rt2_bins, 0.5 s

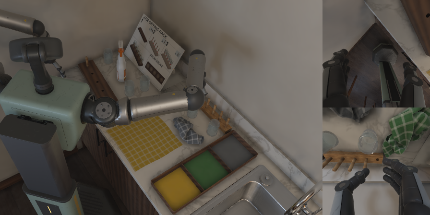R 554 -582 1062, 24 -14 -96, 56 83 1, 32, tips 0 -25 145, 23 23 147, 0 24 147, -23 23 146. L 432 220 1095, 0 0 -100, 0 -100 0, 126, tips 0 76 145, 23 -74 147, 0 -74 147, -23 -74 147. Base. Camera -668 -554 2320, 64 9 -76, 22 -97 8

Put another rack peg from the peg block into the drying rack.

0 141 74 101 129 128 109 191 128 128 128 128 128 128 128 128 128 128 128 128 128 128 128 128 128 128 0 128 128 128 128 128 128 128 128 128 128 128 128 128 128 128
